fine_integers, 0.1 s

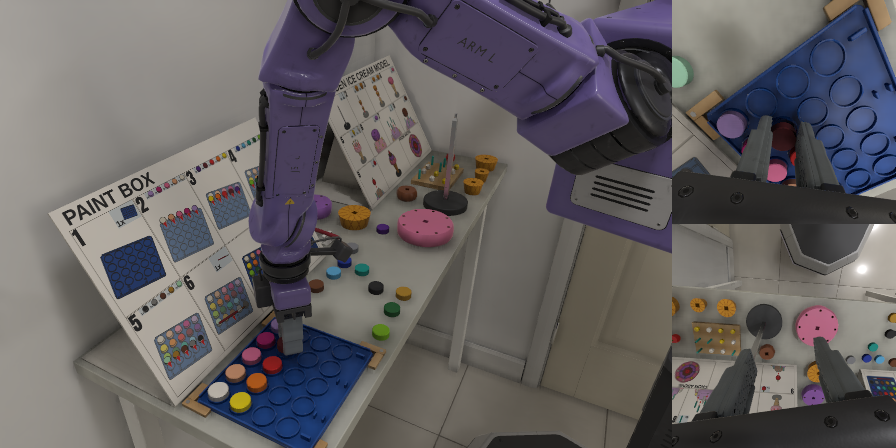R 384 -127 1089, 0 0 -100, -50 87 0, 60. L 367 418 811, 0 0 -100, -86 50 0, 27. Base. Camera -70 778 1335, 60 -63 -50, -73 -69 0
38413,-12685,108893,-8099,30323,49,5972,36745,41832,81142,-15666,27231,59,2657,0,0,0

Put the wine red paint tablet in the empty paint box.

38418,-12682,108886,-8100,30325,49,5972,36743,41770,80760,-15670,27229,60,2190,2,-9,-1
